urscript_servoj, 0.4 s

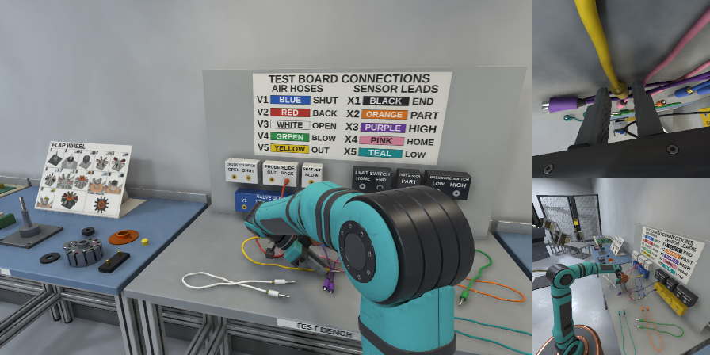R joints -27 8 109 -43 91 128, 628 123 18, 0 -77 -64, 100 0 0, 23. Base. Camera -167 163 563, 93 14 -33, 14 -99 -1
servoj([-0.4786, 0.1367, 1.9047, -0.7488, 1.5897, 2.2271])
rq_move(201)
set_base([0.000, 0.000, 0.0000])

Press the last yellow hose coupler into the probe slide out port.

rq_move(254)
